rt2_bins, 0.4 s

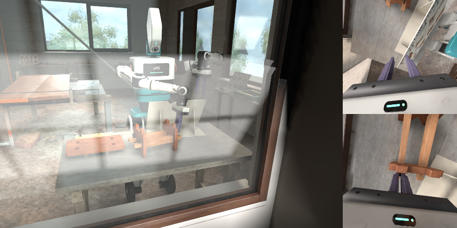R 553 1 123, 1 -13 -99, -99 -11 1, 7. L 400 240 317, 0 0 -100, -88 -47 0, 40. Base. Camera 1807 -562 668, -88 37 -30, 38 93 2

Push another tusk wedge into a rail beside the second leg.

0 128 128 115 128 128 128 255 128 128 128 128 128 128 176 128 128 128
